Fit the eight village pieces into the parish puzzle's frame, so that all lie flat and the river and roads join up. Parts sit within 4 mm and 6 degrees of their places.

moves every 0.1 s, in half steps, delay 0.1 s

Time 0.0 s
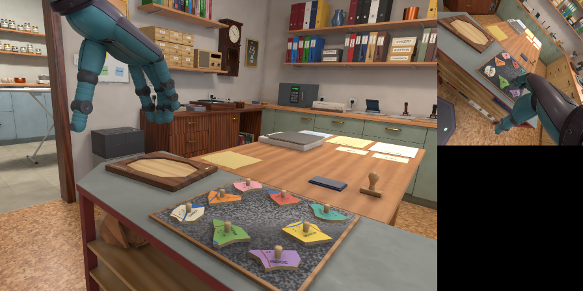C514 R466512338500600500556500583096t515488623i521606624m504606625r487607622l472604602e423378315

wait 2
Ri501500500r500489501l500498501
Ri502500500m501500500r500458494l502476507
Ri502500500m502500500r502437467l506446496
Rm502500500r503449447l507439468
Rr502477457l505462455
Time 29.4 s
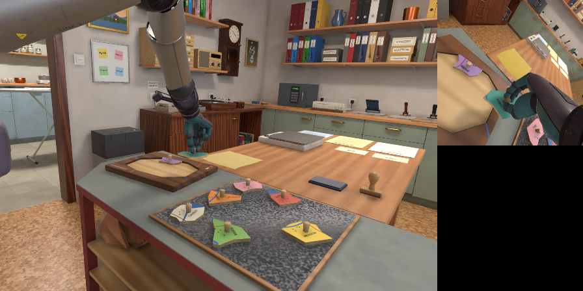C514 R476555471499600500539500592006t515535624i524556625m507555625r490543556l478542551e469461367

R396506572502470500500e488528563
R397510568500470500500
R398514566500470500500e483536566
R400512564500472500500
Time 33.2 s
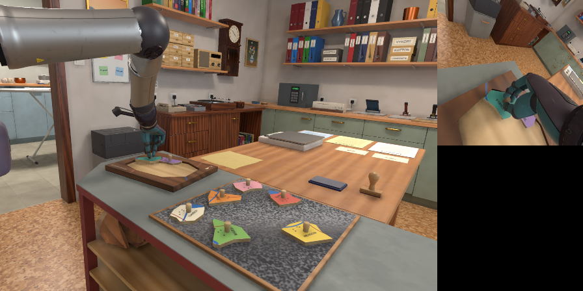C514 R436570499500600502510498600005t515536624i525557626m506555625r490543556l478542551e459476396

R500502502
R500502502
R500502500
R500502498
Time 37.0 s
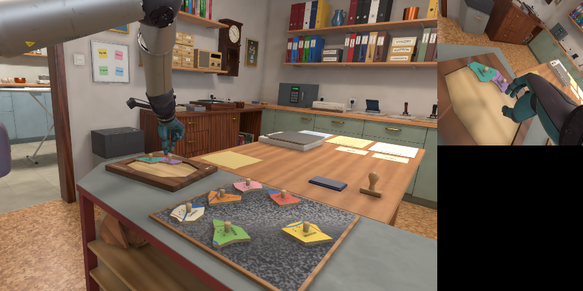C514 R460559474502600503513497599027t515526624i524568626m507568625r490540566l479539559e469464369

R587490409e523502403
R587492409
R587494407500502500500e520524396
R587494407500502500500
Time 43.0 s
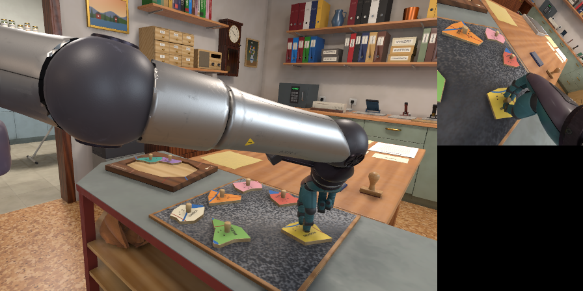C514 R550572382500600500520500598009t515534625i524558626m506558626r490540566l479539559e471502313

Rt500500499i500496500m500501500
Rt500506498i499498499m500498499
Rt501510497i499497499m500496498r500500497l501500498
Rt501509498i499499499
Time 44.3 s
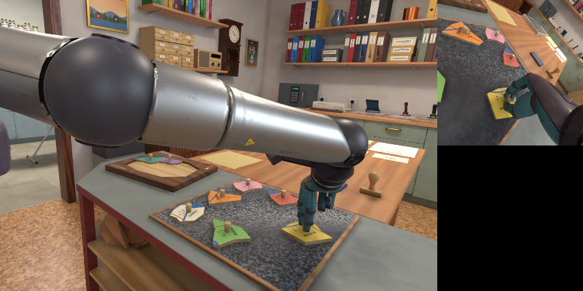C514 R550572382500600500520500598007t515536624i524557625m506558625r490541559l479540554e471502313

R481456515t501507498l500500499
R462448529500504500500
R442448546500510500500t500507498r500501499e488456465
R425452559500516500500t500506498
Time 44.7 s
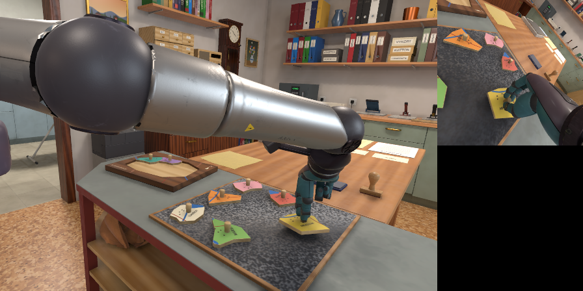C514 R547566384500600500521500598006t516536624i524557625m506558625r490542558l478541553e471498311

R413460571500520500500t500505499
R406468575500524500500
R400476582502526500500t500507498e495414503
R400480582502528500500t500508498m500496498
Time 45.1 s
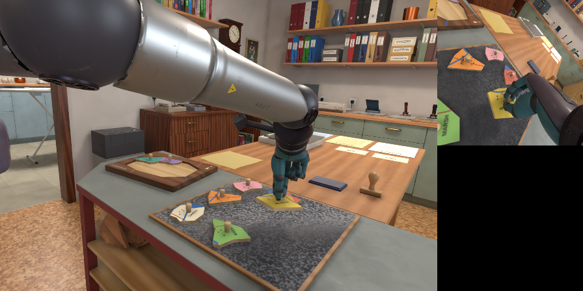C514 R534559395500600500532500595006t515536624i524557625m506557625r490542558l478541553e469487306

R400484584502528500500i499497499r500500499e499392547
R400486584500528500500l500501499
R400488582502528500500e493368598
R401488579502526500500
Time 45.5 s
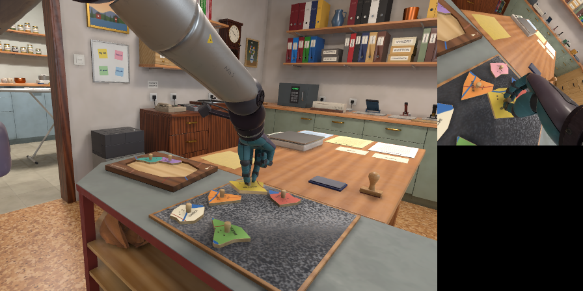C514 R518556409500600500547500588006t515536625i524557625m506557625r490542557l478541552e469468313

R402490575502526502500e481400610
R402492575500526502500e488442591
R401494579500528502500
R404494583500528500500
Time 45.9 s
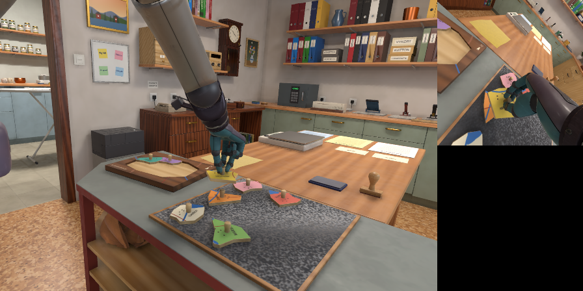C514 R501555423500600500559500581006t515536625i524557625m506557625r490542557l478542552e466450331

R404496585502528498500e514518572
R404498585502528498500
R400500582502528498500
R401498581500528500500
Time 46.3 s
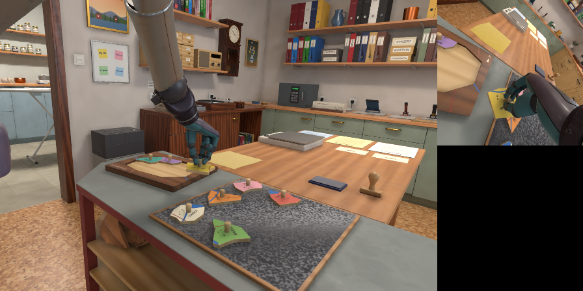C514 R485555437500600500572500570006t515536625i524557625m506557625r490542557l478542552e468451343

R400500582500528500500e495520611
R403500581500528500500
R401502581500528500500
R401500581500528500500e472528621
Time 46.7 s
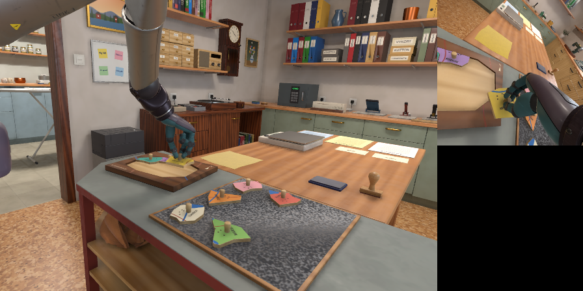C514 R466555453500600500583500555006t515536625i524557625m506557625r490542557l478542552e466455367

R401504581500528500500
R403508579500528500500
R402510577500526500500e448538620
R402514575500524500500
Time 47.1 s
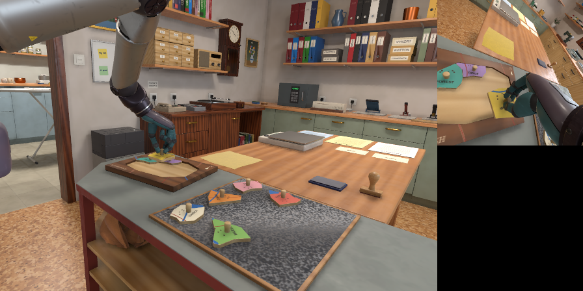C514 R451556465500600501590500543006t515536625i524557625m506557625r490542557l478542552e462459382

R407518571500520500500e441546603
R418522566
R432528554500506498500
R447532543
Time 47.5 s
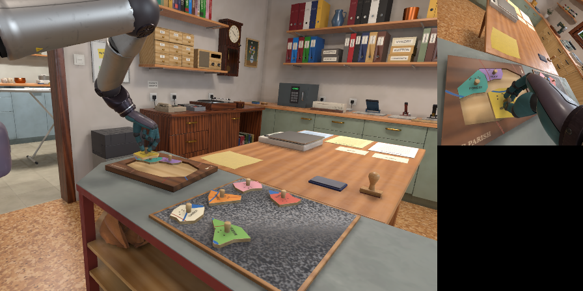C514 R436559478500600500595500531006t515536624i524557625m506557625r490542557l478542552e452466400

R464536528e472538539
R479534516t499507498i499496499
R491528506
R495520503
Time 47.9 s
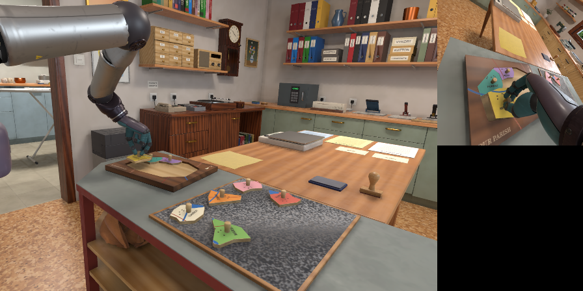C514 R428565484501600500595499530006t515536624i524557625m506557625r490542557l478542552e446472408

hold
hold
hold
R501498496
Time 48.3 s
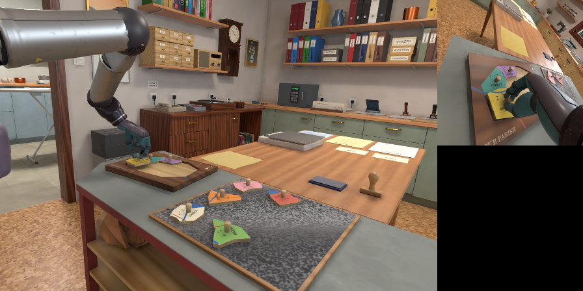C514 R428567485501600500595499530006t515536625i523556625m506557625r490542557l478542552e445474409

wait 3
R503498496
hold
hold
R503498496
hold
hold
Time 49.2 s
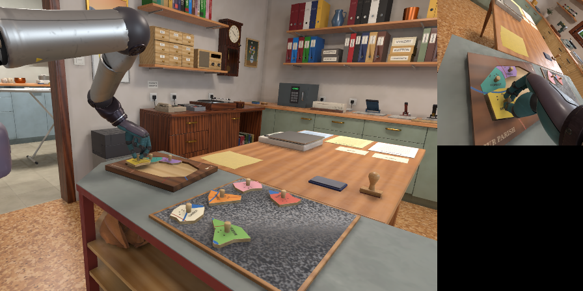C514 R428567485501600500595499530006t515536625i523556625m506557625r490542557l478542552e446474409

hold
R498500498
R496500497
R494502497502500500500
R494504497
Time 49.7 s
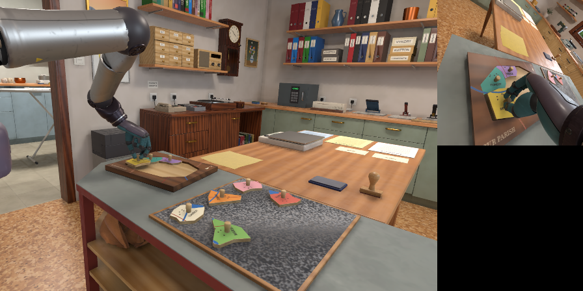C514 R428568484501600500595499530006t515536625i523556625m506557625r490542557l478542552e446474409

R497508495
R498508498502500500500
R500506498
hold
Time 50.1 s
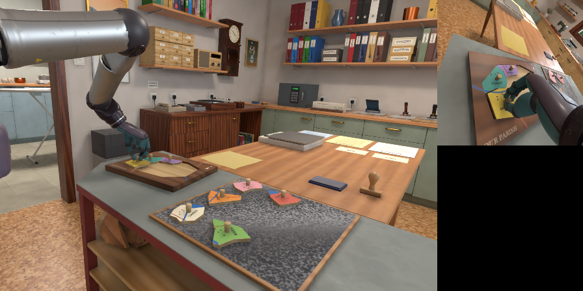C514 R427569484501600501595499530006t515536625i523556625m506557625r490542557l478542552e445474409

R500500498
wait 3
R500498500
R498500502
R497502504
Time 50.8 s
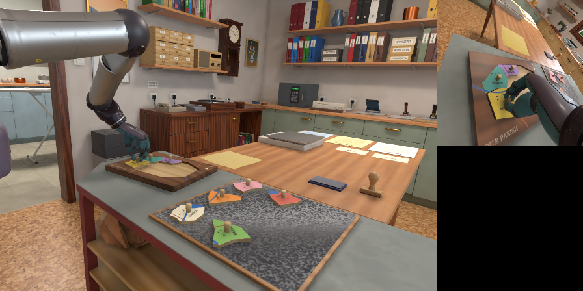C514 R427570485501600502595499530006t515536625i523556625m506557625r490542557l478542552e445475409

R498502502
R498502500
R498502498
hold
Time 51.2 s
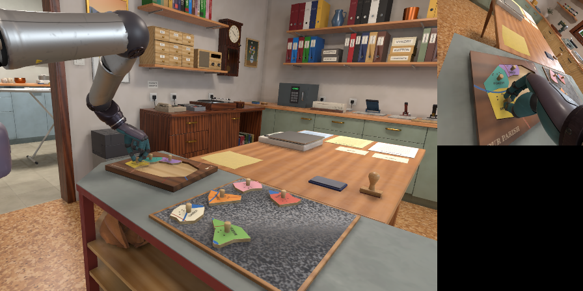C514 R427570485501600502595499530006t515536625i523556625m506557625r490542557l478542552e445475410

hold
hold
R500500498t501505499i500497499m500497499
Rt500502500i500499500m500499500
Rt500499500i500501500m500501500
Rt500498500i500503500m500502500
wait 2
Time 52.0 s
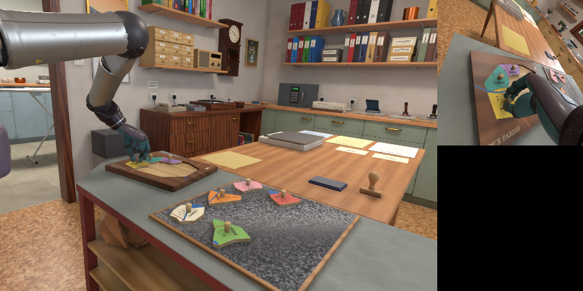C514 R427571485501600502595499530010t515534625i524558625m506559626r490542557l478542552e445476410

Rt500496500i500504500m500504500
Rm500505500r500500502l501498503
Rt500498500m500503500r500498506l500499503
Rl500498505
Rt501496500i500505500m500504500r500500504l500500503
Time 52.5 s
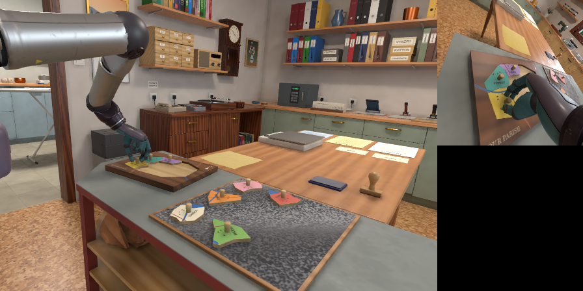C514 R427571485501600502595499530017t514531625i524562625m506564626r490542559l478540554e445476410

Rr500500502l500500503
Rr500500502
Rr500500502
Rr500500502l501499502
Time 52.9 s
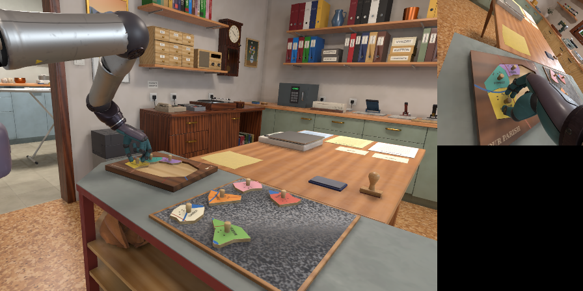C514 R427571485501600502595499530025t515527625i524567625m506568626r490541564l478540558e445476410

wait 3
R501490496
R503480494
R512466490e516484483
R527458485500502502500t500499500
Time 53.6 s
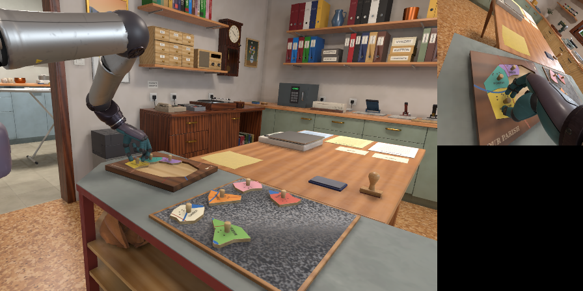C514 R427569485501600502595499530026t515527625i524567625m506568626r490541566l479539560e445474409

R554454476500506502500
R580456467500510502500
R599462460500514500500e546472444
R610472456500516500500i500501500
